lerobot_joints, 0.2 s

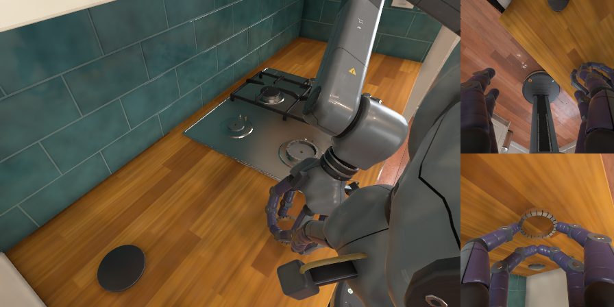R joints -53 132 48 116 -97 56 156, 589 -132 967, 42 2 -91, -4 100 0, 63, tips 22 -39 175, 22 43 176, -22 8 168, -22 -8 168. L joints 99 35 -81 85 -83 105 -39, 602 74 1140, 0 0 -100, 0 -100 0, 151, tips 22 88 176, 22 -88 176, -22 -88 176, -22 88 176. Torso joints 630. Camera 735 133 1460, -11 -71 -69, -99 17 -2
{"right_j1.pos": -52.6, "right_j2.pos": 132.5, "right_j3.pos": 47.8, "right_j4.pos": 116.2, "right_j5.pos": -97.0, "right_j6.pos": 55.8, "right_j7.pos": 155.7, "right_grip.pos": 42, "right_thumb_x.pos": 22.2, "right_thumb_y.pos": -39.3, "right_thumb_z.pos": 175.4, "right_index_x.pos": 22.1, "right_index_y.pos": 42.8, "right_index_z.pos": 175.7, "right_middle_x.pos": -22.1, "right_middle_y.pos": 7.6, "right_middle_z.pos": 168.0, "right_ring_x.pos": -22.1, "right_ring_y.pos": -7.8, "right_ring_z.pos": 168.0, "left_j1.pos": 99.5, "left_j2.pos": 35.4, "left_j3.pos": -81.4, "left_j4.pos": 84.7, "left_j5.pos": -83.4, "left_j6.pos": 104.7, "left_j7.pos": -39.3, "left_grip.pos": 100, "left_thumb_x.pos": 22.1, "left_thumb_y.pos": 87.6, "left_thumb_z.pos": 175.9, "left_index_x.pos": 22.1, "left_index_y.pos": -87.7, "left_index_z.pos": 175.9, "left_middle_x.pos": -22.1, "left_middle_y.pos": -87.7, "left_middle_z.pos": 175.9, "left_ring_x.pos": -22.1, "left_ring_y.pos": 87.7, "left_ring_z.pos": 175.8, "t1.pos": 630.0}

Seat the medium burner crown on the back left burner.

{"right_j1.pos": -49.2, "right_j2.pos": 126.7, "right_j3.pos": 46.7, "right_j4.pos": 116.9, "right_j5.pos": -94.9, "right_j6.pos": 57.7, "right_j7.pos": 149.5, "right_grip.pos": 32, "right_thumb_x.pos": 22.2, "right_thumb_y.pos": -13.2, "right_thumb_z.pos": 168.4, "right_index_x.pos": 22.1, "right_index_y.pos": 2.9, "right_index_z.pos": 164.5, "right_middle_x.pos": -22.1, "right_middle_y.pos": 2.9, "right_middle_z.pos": 166.0, "right_ring_x.pos": -22.1, "right_ring_y.pos": -3.1, "right_ring_z.pos": 166.0, "left_j1.pos": 99.5, "left_j2.pos": 35.3, "left_j3.pos": -81.4, "left_j4.pos": 84.5, "left_j5.pos": -83.4, "left_j6.pos": 104.8, "left_j7.pos": -39.3, "left_grip.pos": 100, "left_thumb_x.pos": 22.1, "left_thumb_y.pos": 87.6, "left_thumb_z.pos": 175.9, "left_index_x.pos": 22.1, "left_index_y.pos": -87.7, "left_index_z.pos": 175.8, "left_middle_x.pos": -22.1, "left_middle_y.pos": -87.7, "left_middle_z.pos": 175.8, "left_ring_x.pos": -22.1, "left_ring_y.pos": 87.7, "left_ring_z.pos": 175.8, "t1.pos": 629.6}
